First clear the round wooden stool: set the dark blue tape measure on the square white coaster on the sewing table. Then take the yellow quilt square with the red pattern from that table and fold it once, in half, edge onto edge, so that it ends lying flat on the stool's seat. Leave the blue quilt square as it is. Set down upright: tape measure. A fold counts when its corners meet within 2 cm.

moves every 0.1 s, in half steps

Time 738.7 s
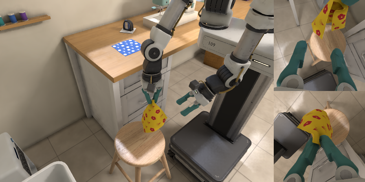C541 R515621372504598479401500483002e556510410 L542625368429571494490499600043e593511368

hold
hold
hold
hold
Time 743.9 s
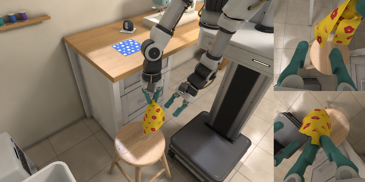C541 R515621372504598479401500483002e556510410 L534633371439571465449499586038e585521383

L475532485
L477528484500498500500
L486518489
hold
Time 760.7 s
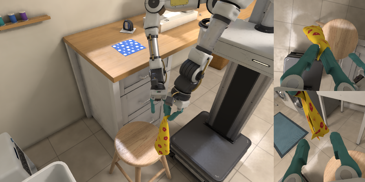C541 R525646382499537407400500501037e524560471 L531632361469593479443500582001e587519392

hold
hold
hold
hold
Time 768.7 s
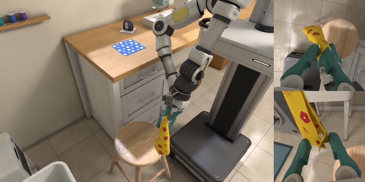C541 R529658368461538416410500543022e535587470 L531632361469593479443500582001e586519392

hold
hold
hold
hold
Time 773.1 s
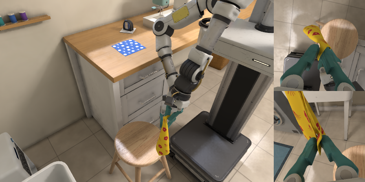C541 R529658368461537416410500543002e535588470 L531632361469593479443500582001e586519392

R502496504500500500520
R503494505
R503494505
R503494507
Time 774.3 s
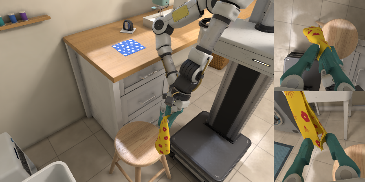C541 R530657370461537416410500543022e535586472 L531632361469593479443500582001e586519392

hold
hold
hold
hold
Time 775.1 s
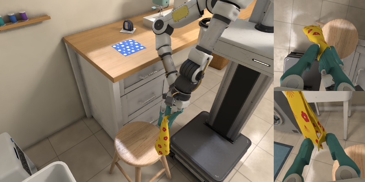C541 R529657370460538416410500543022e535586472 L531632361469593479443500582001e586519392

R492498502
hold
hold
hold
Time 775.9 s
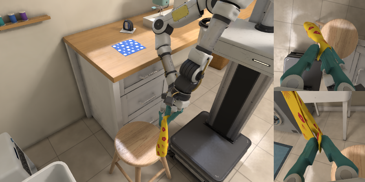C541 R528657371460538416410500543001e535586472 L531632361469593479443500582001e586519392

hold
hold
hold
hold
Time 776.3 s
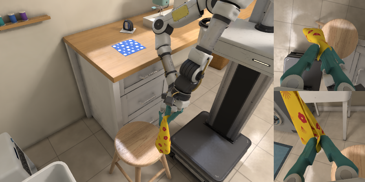C541 R528657371460538416410500543001e535586472 L531632361469593479443500582001e586519392

hold
hold
hold
hold
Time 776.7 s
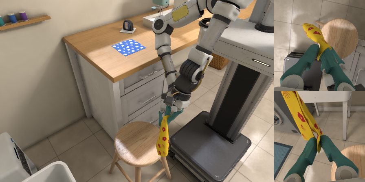C541 R528657371460538416410500543001e535586472 L531632361469593479443500582001e586519392

hold
hold
hold
hold
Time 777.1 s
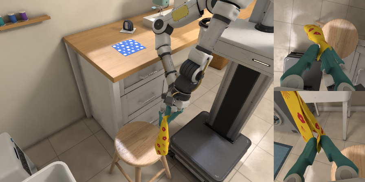C541 R528657371460538416410500543001e535586472 L531632361469593479443500582001e586519392

hold
hold
hold
hold
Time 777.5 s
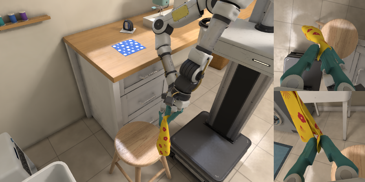C541 R528657371460538416410500543001e535586472 L531632361469593479443500582001e586519392

hold
hold
hold
hold
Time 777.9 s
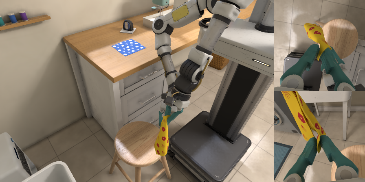C541 R528657371460538416410500543001e535586472 L531632361469593479443500582001e586519392

hold
hold
hold
hold
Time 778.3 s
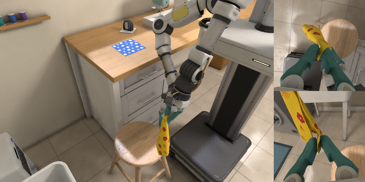C541 R528657371460538416410500543001e535586472 L531632361469593479443500582001e586519392

hold
hold
hold
hold
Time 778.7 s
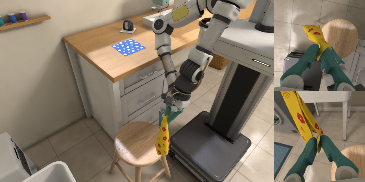C541 R528657371460538416410500543001e535586472 L531632361469593479443500582001e586519392

hold
hold
hold
hold
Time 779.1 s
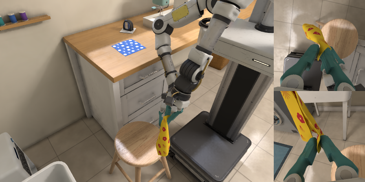C541 R528657371460538416410500543001e535586472 L531632361469593479443500582001e586519392

hold
hold
hold
hold
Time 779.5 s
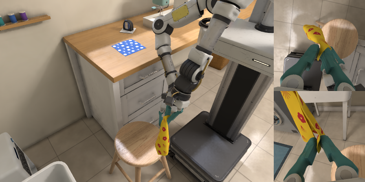C541 R528657371460538416410500543001e535586472 L531632361469593479443500582001e586519392

hold
hold
hold
hold
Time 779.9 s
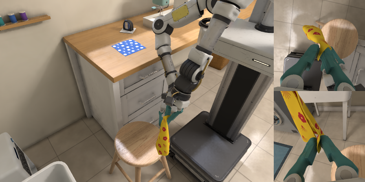C541 R528657371460538416410500543001e535586472 L531632361469593479443500582001e586519392

hold
hold
hold
hold
hold
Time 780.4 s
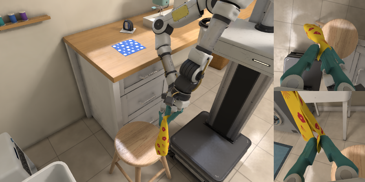C541 R528657371460538416410500543001e535586472 L531632361469593479443500582001e586519392

hold
hold
hold
hold
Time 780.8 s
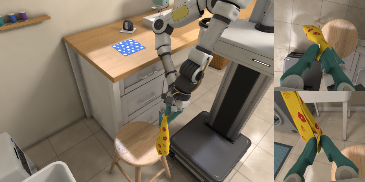C541 R528657371460538416410500543001e535586472 L531632361469593479443500582001e586519392

hold
hold
hold
hold
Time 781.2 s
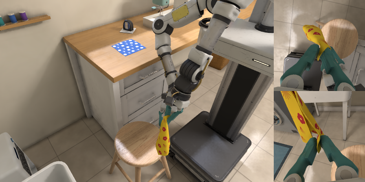C541 R528657371460538416410500543001e535586472 L531632361469593479443500582001e586519392

hold
hold
hold
hold
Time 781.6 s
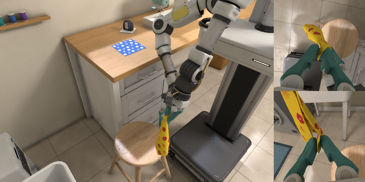C541 R528657371460538416410500543001e535586472 L531632361469593479443500582001e586519392

hold
hold
hold
hold
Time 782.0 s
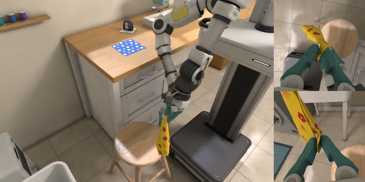C541 R528657371460538416410500543001e535586472 L531632361469593479443500582001e586519392

hold
hold
hold
hold
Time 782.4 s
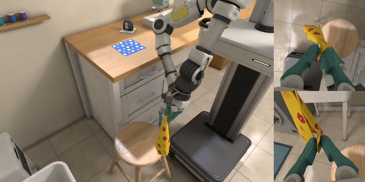C541 R528657371460538416410500543001e535586472 L531632361469593479443500582001e586519392

hold
hold
R499498507502490499500 L504504503501508502500
R495498513504480498500 L503508507501514502500
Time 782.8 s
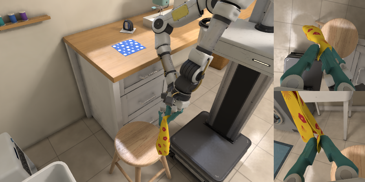C541 R528657371464538415408500539001e534585472 L531632362468593480445500584001e586519392

R492498520507470497500 L504514513499522503500
R490496520510466497500e485460519 L502516519501526502500
R488496526513462496500 L503518521501528502500
R489496528514462498500 L503516521501528502500
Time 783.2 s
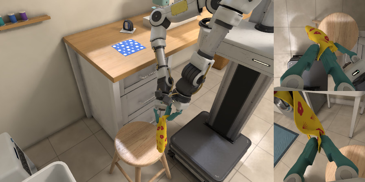C541 R526656376484545412402500518001e532578475 L531636365465592485460499592001e586519385

R486498531517462498500 L503516521499530503500
R486498531520464499500 L503516521501530502500
R486498531520464499500 L504518522501530502500
R487496528521464501500 L504518522501528502500
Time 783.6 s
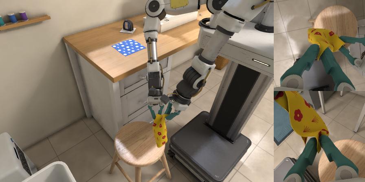C541 R523656382504555417400499494001e525565470 L532640369462592492478499598001e585521378

R487496528521466501500 L504518522501528502500
R486496531523468502500 L502518523501528502500
R484496532524468504500 L503518525501530502500
R485494534525468506500 L503518525501530502500
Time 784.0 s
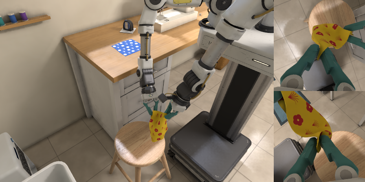C541 R519656388520567428404500474001e521550455 L532643374460592500498499600001e585524373

R485496534526470508500 L503516525501530502500
R486496536527472509500 L504518527501528502500
R486496536528474511500 L504518527499528503500
R484496536528474513500 L504518527499528503500
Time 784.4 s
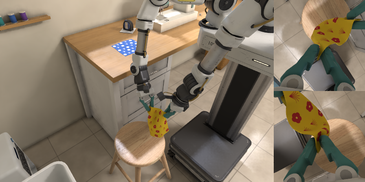C541 R516656395526579445410500457001e523542444 L532647379460591507516499599001e584527369

R482496537527474516500 L505516529501530502500
R482498537528476517500 L505518529501530502500
R483498539529478519500 L503518530501530502500
R484498541531478518500 L504518531501528502500
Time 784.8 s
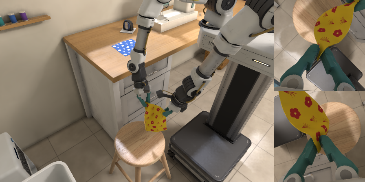C541 R512655403523590464417499444001e525536435 L532651385461591515535499594001e583532366

R483496544530480521500 L503516530501528502500
R482496542531480523500 L504516531501528502500
R486496536526484521500 L503514525499524503500
R491496527520488515500 L502510519499518503500
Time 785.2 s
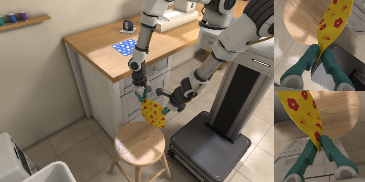C541 R509655410514598483424499435001e529531427 L532654390463590522551500586001e583536364

R496498515511494508500 L503506512
L503500505500504500500
hold
hold
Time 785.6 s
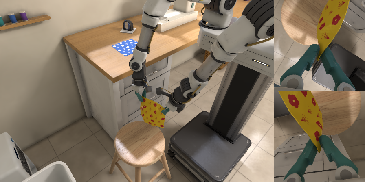C541 R508655411512598487425500433001e531531425 L533655391464591523553500585001e583538364

hold
R503498501
R503502501e503506496 L502504499e500508496
R503514501e503518496 L502514499e500520496
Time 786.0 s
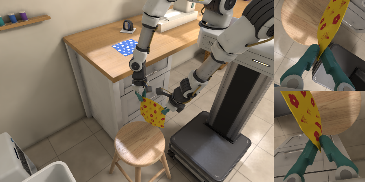C541 R508656411512598487425500433001e531531424 L533656391464591522553500585001e583538364

R502530499e501534497 L503532501e501536497
R502546499e499548498 L503546501e499548498
R502554499e497556499 L503556501e499558498
R503554501e497556499 L502554499e499556498
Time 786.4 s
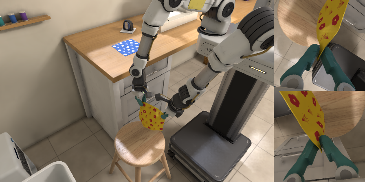C541 R508665411512598487426500433001e531539424 L533665391464591523553500585001e583546364

R503548501e500550500 L502546499e500550500
R503544501501500502500e500546500 L502542499e500546500
R502544499e500546500 L503544501e500546500
R502542499e500546500 L502542499e499546498
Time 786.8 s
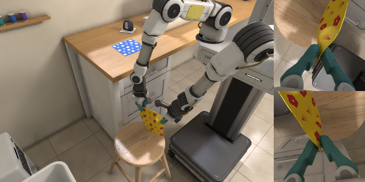C541 R508674411511599487426500433001e530549424 L533674391464590523553500585001e583555364

R502542499e501546497 L502542499e499546498
R502534499e502540499 L502536499e502540499
R503520501e504526498 L503522501e502526499
Le502512499
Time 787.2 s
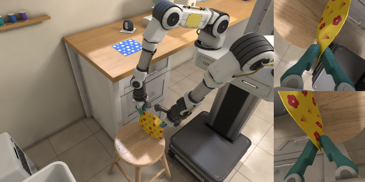C541 R508680411511599487426500433001e531556424 L533680391464590523553500585001e583563364

hold
hold
hold
hold
